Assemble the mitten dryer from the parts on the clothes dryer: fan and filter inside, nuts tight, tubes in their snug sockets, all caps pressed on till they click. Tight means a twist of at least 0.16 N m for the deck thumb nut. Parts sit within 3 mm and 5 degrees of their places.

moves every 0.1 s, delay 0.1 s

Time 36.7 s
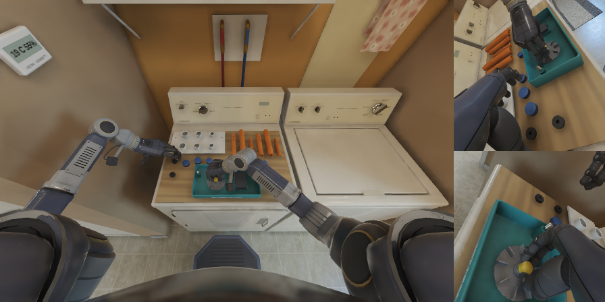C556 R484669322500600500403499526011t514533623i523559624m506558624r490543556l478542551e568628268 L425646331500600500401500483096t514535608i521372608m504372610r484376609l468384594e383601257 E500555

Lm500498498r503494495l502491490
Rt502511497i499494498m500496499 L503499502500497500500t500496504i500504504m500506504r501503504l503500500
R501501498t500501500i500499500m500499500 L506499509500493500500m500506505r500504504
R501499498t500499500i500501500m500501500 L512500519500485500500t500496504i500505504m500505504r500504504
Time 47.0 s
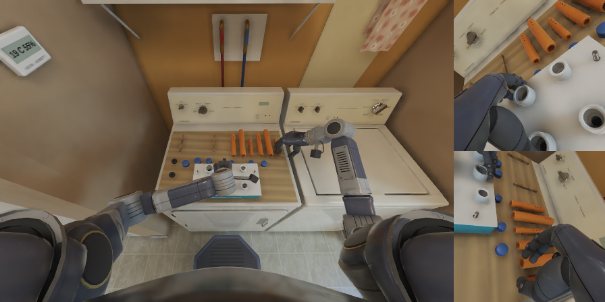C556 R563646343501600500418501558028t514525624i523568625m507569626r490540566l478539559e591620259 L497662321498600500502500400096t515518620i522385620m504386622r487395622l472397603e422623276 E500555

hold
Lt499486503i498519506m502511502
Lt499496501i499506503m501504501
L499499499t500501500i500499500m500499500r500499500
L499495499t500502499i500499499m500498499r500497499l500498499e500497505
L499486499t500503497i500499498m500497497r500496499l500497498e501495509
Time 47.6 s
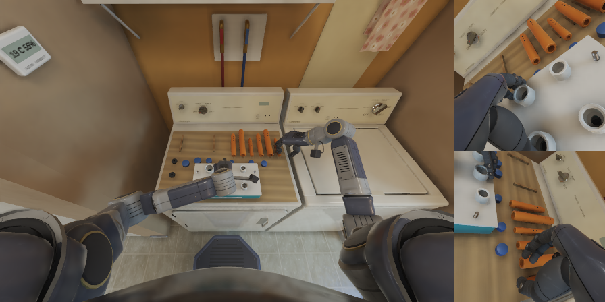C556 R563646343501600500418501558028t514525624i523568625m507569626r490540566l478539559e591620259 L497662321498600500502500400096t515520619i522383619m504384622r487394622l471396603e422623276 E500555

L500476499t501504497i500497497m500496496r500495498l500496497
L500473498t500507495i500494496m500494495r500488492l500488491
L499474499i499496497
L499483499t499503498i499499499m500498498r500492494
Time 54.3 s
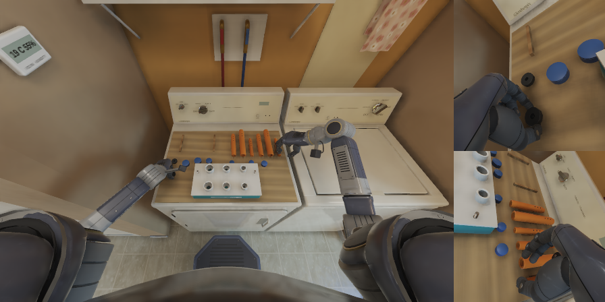C556 R563646343501600500418501558028t514525624i523568625m507569626r490540566l478539559e592620259 L429672331501600500525500403013t515472624i515433625m507456571r490460563l479461557e391613240 E500555

L535460499500506500500m500500497r500500497e499498522
L548455498500507501500m500500497r500500497l500500498e506503532
L556458498500508500500m500500497r500500497l500500498e514507540
L559471498500509500500e521509542
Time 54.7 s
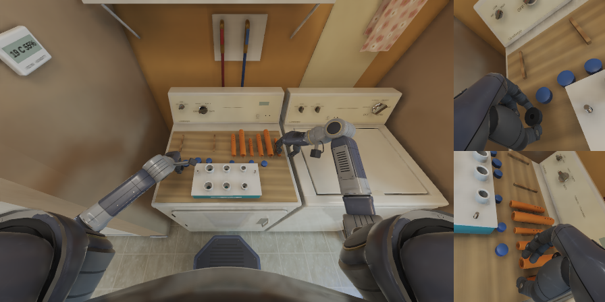C556 R563646344501600500418501558028t514525624i523568625m507569626r490540566l478539559e592620259 L449654331500600501515501401013t515472624i515433625m507456567r491460559l479461554e393614253 E500555

L559485497500509500500m500500497r500499498l500499498e526509541
L558494497500508500500e529508539
L558498498500508500500e532506537
L559500498500509500500m500499498r499499499l500499499e535504535
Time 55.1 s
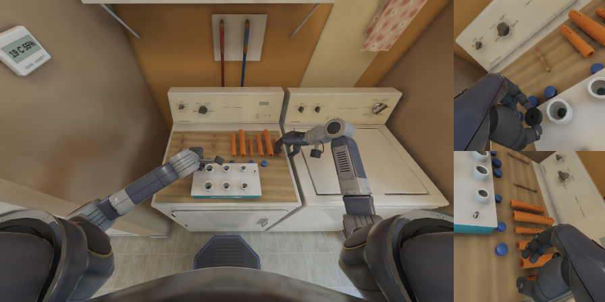C556 R563646343501600500418501558028t514525624i523568625m507569626r490540566l478539559e592620259 L475650330500600500502500400013t515472624i515433625m507456564r491460557l479460552e406618270 E500555

L559500497500509500500e536501534
L558500497501509499500e537497533
L558499497501509499500r500498499l500499499e538494531
L558499497500509499500e541492529
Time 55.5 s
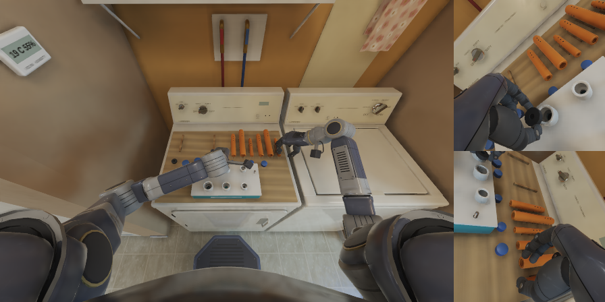C556 R563646343501600500418501558028t514525624i523568625m507569626r490540566l478539559e591620259 L501650330500600500489500401013t515472624i515433625m507455562r490458556l478459551e422617285 E500555

L558499497500509499500e542490526
L555499498501508499500e541488522
L548499498501508499500e537488517
L533499498501506499500
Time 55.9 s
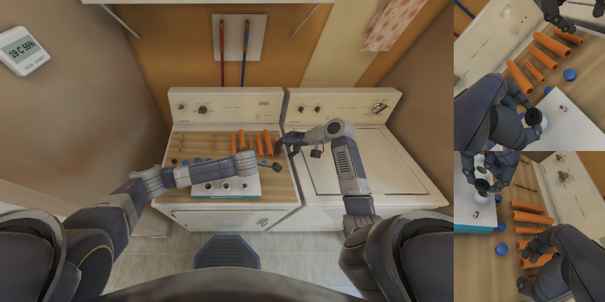C556 R563646343501600500418501558028t514525624i523568625m507569626r490540566l478539559e591620259 L525650329500600500477500403013t515472624i515433625m507455562r490457556l478458550e440612295 E500555

L518499499
L506499499500501499500
L500499499
hold
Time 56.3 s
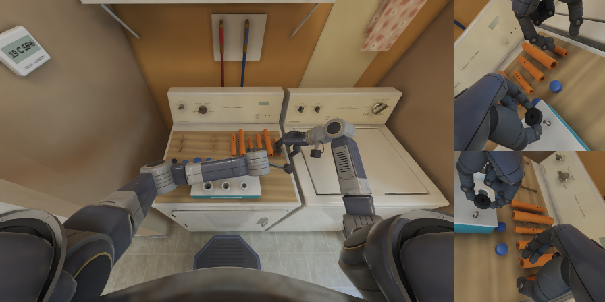C556 R563646343501600500418501558028t514525624i523568625m507569626r490540566l478539559e591620259 L530650329500600500474500403013t515472624i515433625m507455562r490457556l478458550e444611296 E500555

hold
hold
hold
L498500499
hold
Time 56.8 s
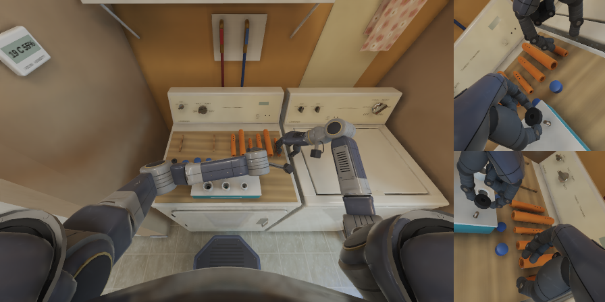C556 R563646343501600500418501558028t514525624i523568625m507569626r490540566l478539559e591620259 L530650329500600500474500403013t515472624i515433625m507455562r490457556l478458550e444611296 E500555

hold
hold
L498501499
L498502499
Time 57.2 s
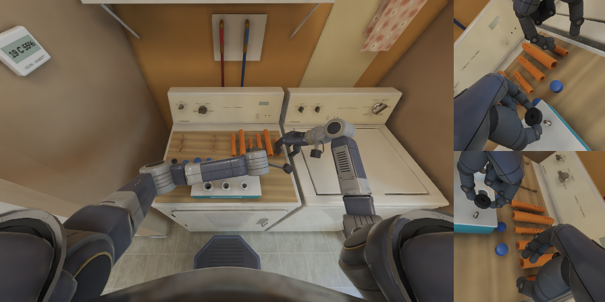C556 R563646343501600500418501558028t514525624i523568625m507569626r490540566l478539559e591620259 L529650329500600500474500403013t515472624i515433625m507455562r490457556l478458550e444611296 E500555

L498504499
L498505499
L499505499
L499505499
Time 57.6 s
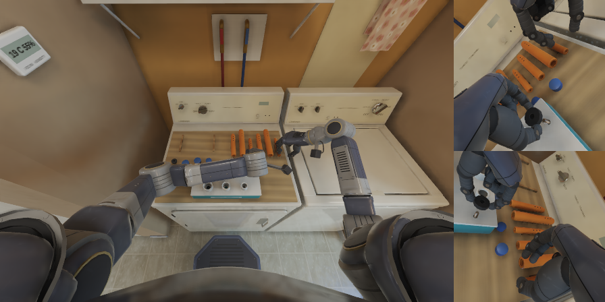C556 R563646343501600500418501558028t514525624i523568625m507569626r490540566l478539559e591620259 L529653329500600500474500403013t515472624i515433625m507455562r490457556l478458550e444612295 E500555

L499505499
L499505499
L499505499
L499504498t499489497i502511497
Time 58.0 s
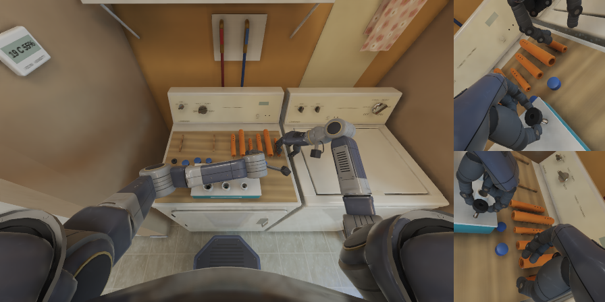C556 R563646343501600500418501558028t514525624i523568625m507569626r490540566l478539559e591620259 L529655329500600500474500403013t515472624i515433625m507455562r490457556l478458550e443612294 E500555

L499504498
L499505499
L499505499
L499505499
